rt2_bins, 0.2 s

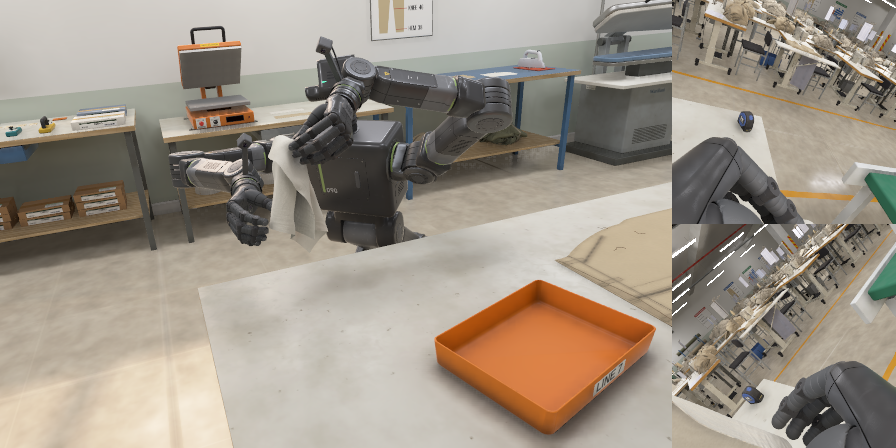R 661 97 1057, 25 95 -17, 97 -25 0, 31, tips 15 24 124, 21 70 125, 4 70 125, -13 70 122, -28 73 110. L 637 152 1192, 66 -56 -50, -65 -76 0, 0, tips 15 -32 124, 20 -44 123, 6 -46 125, -13 -47 122, -27 -49 110. Camera 1380 584 1407, -83 -41 -39, -42 91 -6

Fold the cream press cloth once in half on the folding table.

0 129 129 128 128 128 128 176 128 129 128 128 128 128 128 127 128 128 127 128 128 127 128 128 128 128 128 128 128 255 128 128 128 128 128 128 128 128 128 128 128 128 128 128 128
